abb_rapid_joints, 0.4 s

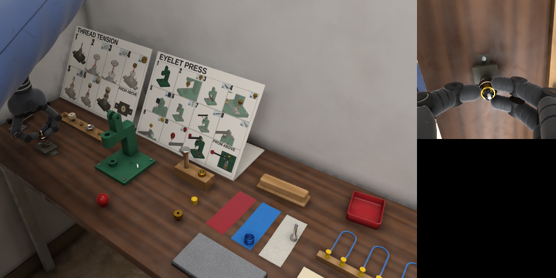R joints 113 -15 -114 103 -58 12 -144, 535 308 57, 7 -1 -100, 99 -14 7, 14, tips 0 -20 158, 15 16 161, -15 18 161. Torso joints 633. Base. Camera 103 -750 763, 63 51 -58, 63 -78 0
MoveAbsJ [113.2,-15.0,-114.1,103.4,-58.0,11.6,-144.3], vmax, fine, tool0;
g_MoveTo 13.9;
Set_thumb [0.0,-19.6,158.1];
Set_index [15.2,15.9,160.5];
Set_middle [-15.2,17.8,160.7];
Set_torso [633.5];
Set_base [0.0,0.0,0.0];

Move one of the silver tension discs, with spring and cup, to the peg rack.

MoveAbsJ [113.5,-14.9,-113.8,103.5,-58.2,11.9,-144.2], vmax, fine, tool0;
g_MoveTo 10.8;
Set_thumb [0.0,-18.6,157.7];
Set_index [15.2,14.6,159.7];
Set_middle [-15.2,14.5,159.3];
Set_base [0.0,0.1,0.0];
